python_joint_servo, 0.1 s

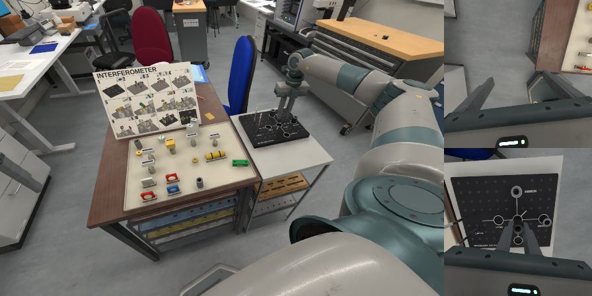R joints 69 73 -69 80 -96 90 -149, 561 -638 819, 0 0 -100, -43 -91 0, 24. L joints 84 55 -71 110 91 -105 54, 562 330 937, 0 0 -100, -1 -100 0, 128. Torso joints 614. Camera 123 -41 1337, 58 -34 -74, -50 -86 0
right.servo_j([1.207, 1.270, -1.202, 1.388, -1.675, 1.571, -2.603])
right.gripper.move(0.024)
left.servo_j([1.464, 0.964, -1.231, 1.912, 1.595, -1.827, 0.934])
left.gripper.move(0.128)
torso.move(0.614)

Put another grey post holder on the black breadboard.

right.servo_j([1.174, 1.262, -1.211, 1.378, -1.685, 1.525, -2.606])
right.gripper.move(0.000)
